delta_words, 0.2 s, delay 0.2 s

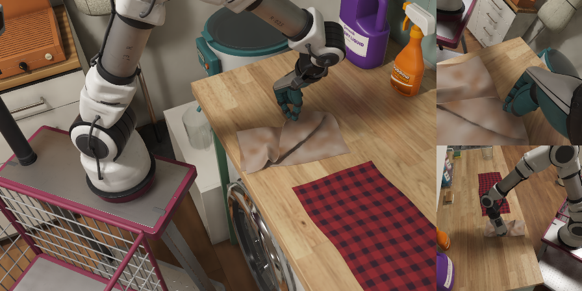R 105 715 790, 12 98 -14, -64 18 75, 0, tips 15 40 124, 16 55 125, 7 45 63, -10 42 56. Camera 1668, -8 71 70, 99 11 0

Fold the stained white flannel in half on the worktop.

R right 12 up 18 near 10 tipaway 4 ccw 2 tipleft 3 open 1t500508497i501493498m500500500r500500500
